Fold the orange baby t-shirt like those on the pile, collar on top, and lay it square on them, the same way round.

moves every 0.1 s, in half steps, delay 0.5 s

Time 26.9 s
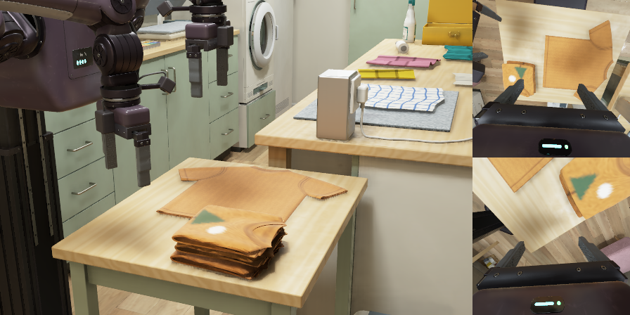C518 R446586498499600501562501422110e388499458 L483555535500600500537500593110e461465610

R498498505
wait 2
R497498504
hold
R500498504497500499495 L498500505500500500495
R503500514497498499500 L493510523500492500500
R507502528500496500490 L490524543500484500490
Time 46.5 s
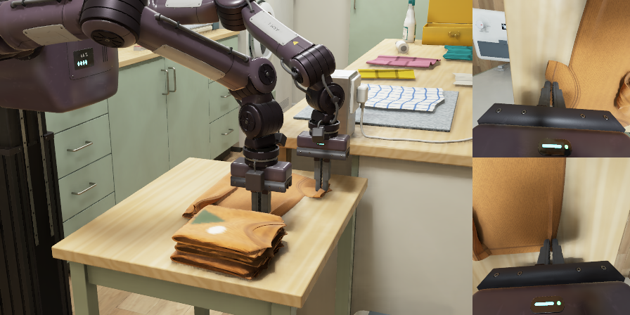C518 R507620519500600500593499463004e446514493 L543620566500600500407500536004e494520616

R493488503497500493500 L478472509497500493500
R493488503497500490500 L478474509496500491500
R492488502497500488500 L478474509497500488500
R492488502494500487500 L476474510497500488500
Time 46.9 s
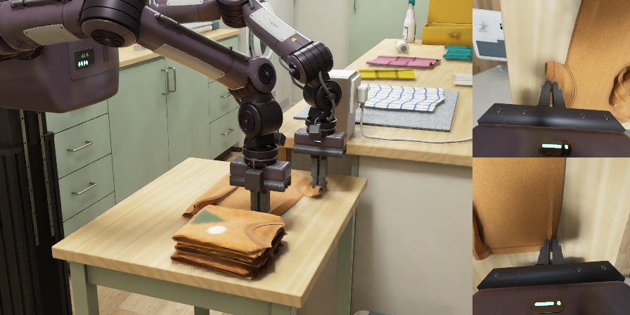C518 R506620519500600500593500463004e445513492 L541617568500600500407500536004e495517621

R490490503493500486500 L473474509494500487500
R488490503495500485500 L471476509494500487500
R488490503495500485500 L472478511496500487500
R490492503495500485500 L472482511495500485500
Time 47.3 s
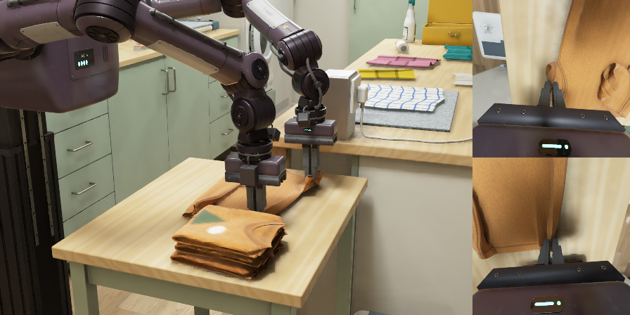C518 R505617520506600498593494463004e443511489 L536612569506600497407506536004e495512631

R490492503495500485500 L471484509495500485500
R490494503492498484500 L469488510495500485500
R490496503492498484500e497492499 L470492512495502485500
R488496503494500483500 L470496512493502486500
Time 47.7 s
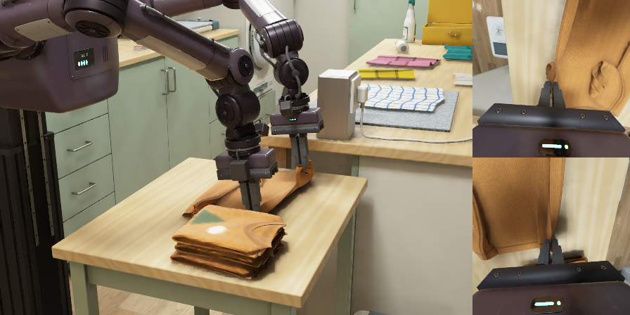C518 R503615521517598493591482463004e440509485 L531606572516599494408517536004e494508641

R488498503494500483500 L470498512493500486500
R488500503495500485500 L469502513495498485500
R490500503495500485500 L469506510495500485500
R490502503493500486500 L471510509495500485500
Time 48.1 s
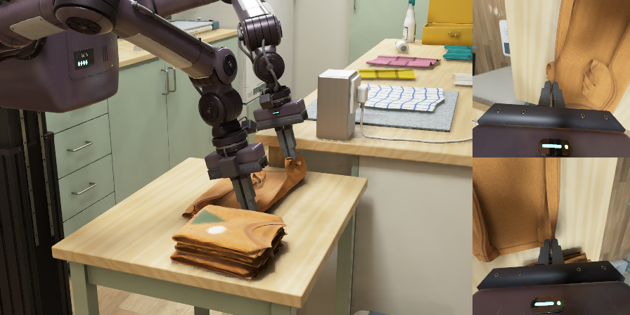C518 R501614521529595488589469466004e438507484 L525603574527596489411529535004e492506649

R490504503493500486500 L474512510495500485500
R490504503495500485500 L474514510495500485500
R491504504495500485500 L473516509494500487500
R490506503495500485500 L473518509494500487500
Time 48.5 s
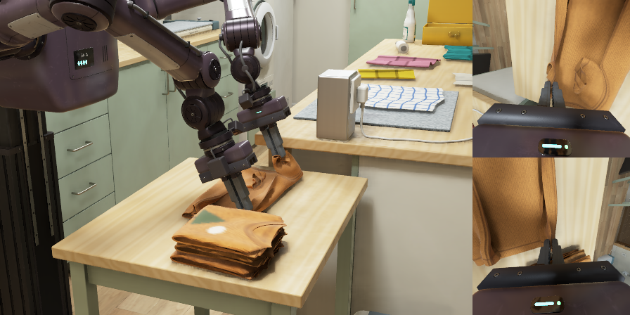C518 R499614522540590484584457467004e437507483 L518604577538591485415541533004e491507654

R490506503496500487500e507518501 L476518510496500487500
R490506503495500489500e505524497 L478518509497500488500e502534508
R492506502495500489500e504526498 L478520506497500488500e499538512
R493506503497500488500e504520500 L481520507496500491500e501532511
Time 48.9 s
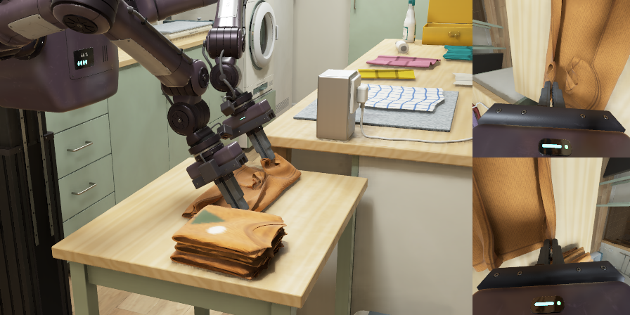C518 R498615523550584480578446469004e439508484 L513607579548585481421552531004e491510657

R495502503497500488500e506514504 L483516506496502491500e500528513
R492504502496500491500 L483518506497502490500e496528511
R494504501497500493500 L485516505498500492500e497526508
R496502502 L490508503
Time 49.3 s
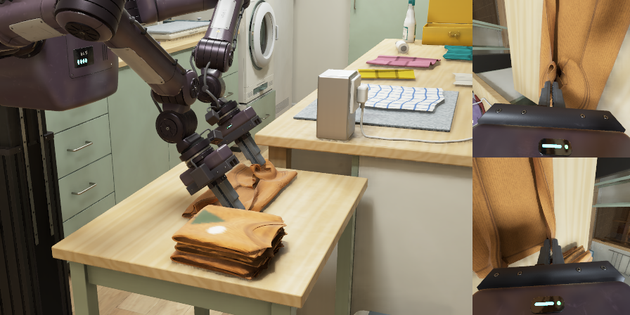C518 R496616523558578477573438472004e440513483 L508611581556580478426560529004e492516658

hold
R497500499
hold
R497498499500500500508 L498498501500500500508
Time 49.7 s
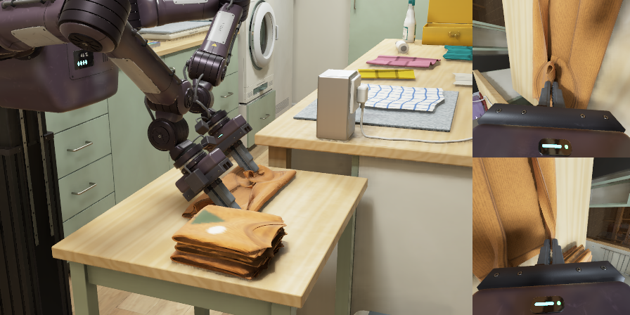C518 R495617524564573475568432474004e441515485 L505615582561575476430566528004e491522661

L500496500
R500496500500500500518 L501496497500500500518
R504494498 L503494496
R505492497 L503492496
R499496498 L503490496
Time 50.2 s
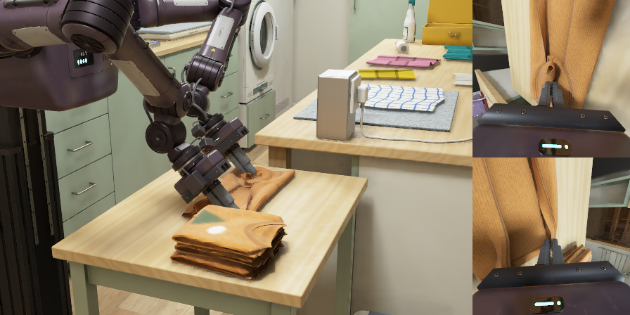C518 R495618524564572475567431474004e441515485 L504616583562575476431567528004e491523661

R497494499 L499490498
R490490503 L490490503
R483486506 L483488506
R479484508 L478484509
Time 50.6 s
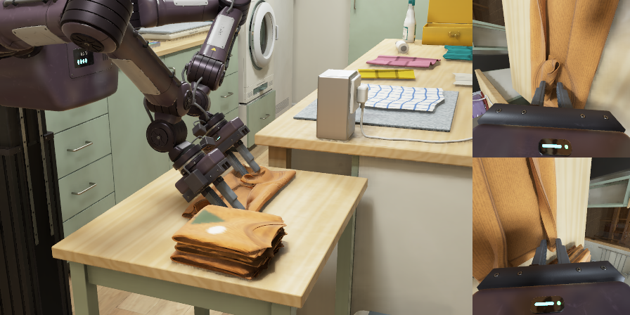C518 R496617524564572475567431474022e441515485 L505615582562575476431567528022e491522661

R475482508 L475482508
R477482507 L475482508
R478484506 L480482505
R478488506504506503500 L494486496497494504500
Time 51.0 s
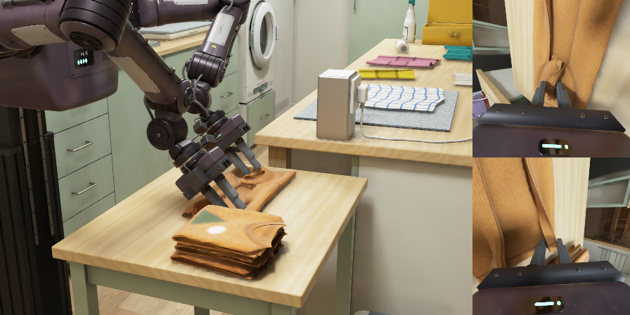C518 R495615524564572475567431474022e440514484 L504613582562575476431566528022e491522662

R480492505508512503500 L506490488495486509504
R480494505511514504500 L510490484497484512500
R480492505512514506500 L509490482497484512500
R478492504512516506500 L508490480495482513500
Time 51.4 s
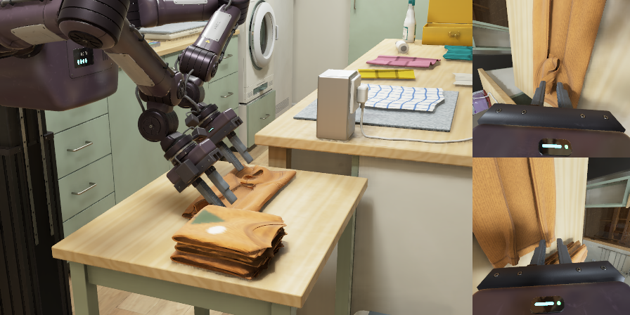C518 R490611525564572475567431474022e440513484 L499610584562575475431566528022e491522662

R476492505513518505505 L509490478496480515500
R475494508514518506500e496494495 L508490476494478516500e509478464
R478496509517518507500e496480502 L509492473494478516500e507466463
R478494509517520507500e498472505 L508492471494478516500e505466464
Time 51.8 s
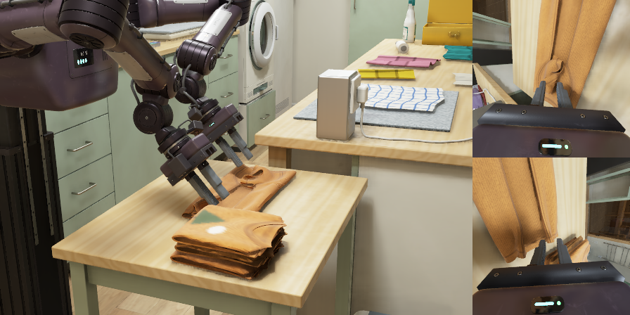C518 R486610527560576474567435464022e440514483 L501608582558578479424562519026e492522657

R477494507517520507500e495472504 L507492472494478519500e503472465
R477496507517520507500e492484497 L506492471494476519500e503484470
R478496509517522507500 L505494469494476519500e503498474
R481496507517522507500 L503496465494476519500e504502476
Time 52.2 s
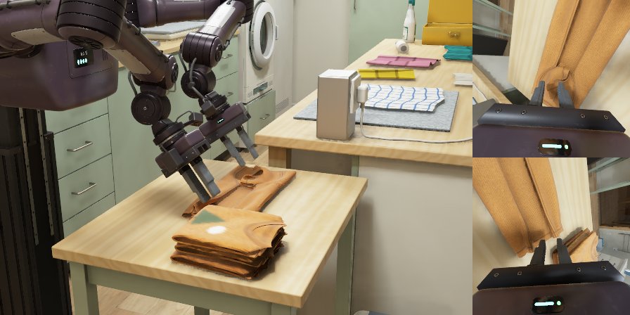C518 R481608528553581475564443448027e439512483 L503606577552584484415553504026e494517649

R483498506518522509500 L501496466493474521500e503496470
R484500508520524508500 L499498465493472521500e502498472
R487500506520524508500 L499498465494474519500
R491498504517524507500 L496498464495474518500
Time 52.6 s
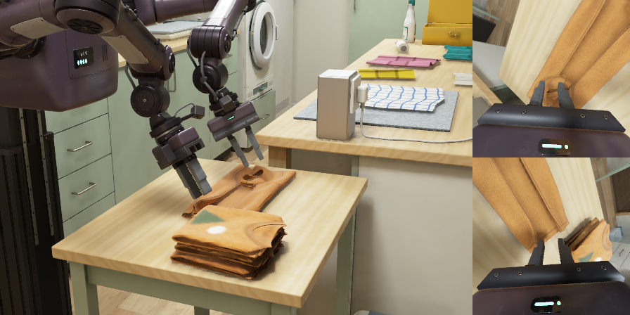C518 R477608530545587479557454432027e438508483 L505604570542590489409540486026e495513642

R493498503514524506500 L494500465496472515500e500498460
R495502503511522508500 L492504466498472514500e498490450
R496504502509522509500 L491502464499474512500e496494446
R497504504508522507500 L491504462501474511500e494496443
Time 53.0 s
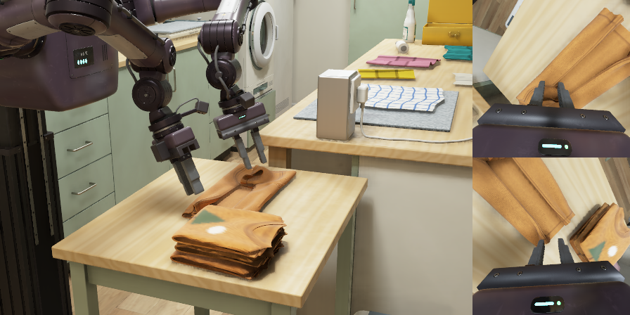C518 R473608531536592484545468417027e435510479 L506604562529595491409524465026e495513636

R495504504508522507500 L490506461503472510500e491494440
R495506504508520507500 L490508461503474510500e487494442
R496508502507520505500 L491510462501476511500e486496444
R496506502507520505500 L492508461500476509500
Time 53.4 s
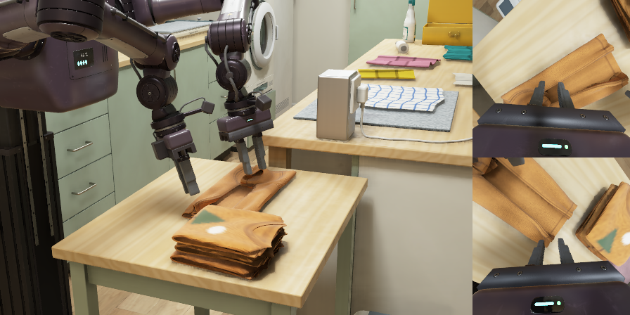C518 R472608532527595488531479407027e434511477 L505605554519598494417513446026e495512626

R497508504508520507500 L490510461500476509500
R498510505506520508500 L488512461502476508500
R498508505505518506500 L489512463502478508500
R498508505506516504500 L488512466500480509500e482514453
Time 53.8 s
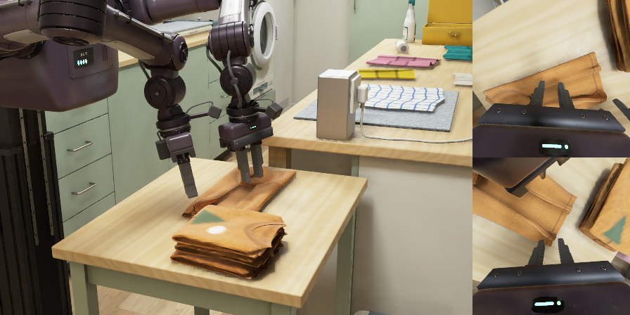C518 R472609532520597490516487402027e434513477 L503607545511599499429507430026e493511614

R497508504506516504500 L489512468502480508500e477506453
R497508504505516506500 L489512468501480506500e478512455
R497508504505514506500 L490512469501482506500
R500508504504514505500 L491510471501484506500
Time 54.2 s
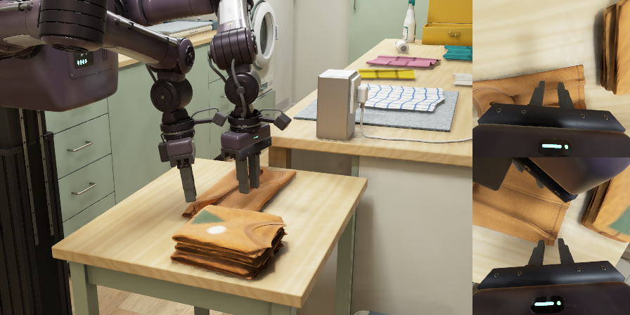C518 R472611533513599492501492400027e435515477 L501609536504600501443504418026e490515603

R500508504504512503500 L489512477500486504500
R500502504503506501500 L494506487499492503500
L496500497
hold
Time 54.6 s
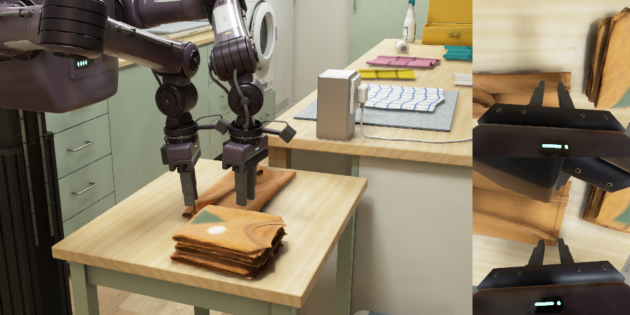C518 R472613533509600496489497401027e434518476 L499612528497600503456501410026e485517594

hold
hold
R498500501
L500498504
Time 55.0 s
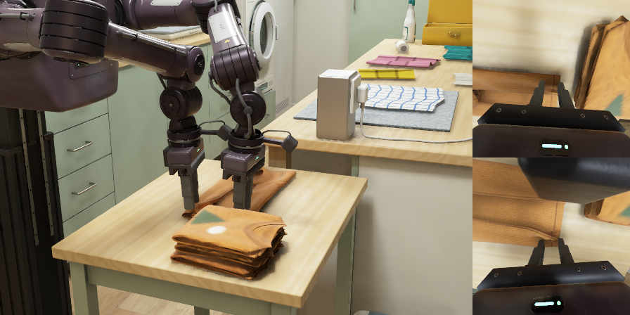C518 R472615534506600498482499402027e434519476 L498615524494600503463500407026e483520590

R497500504 L501498506
hold
hold
hold
L506490522500500500503
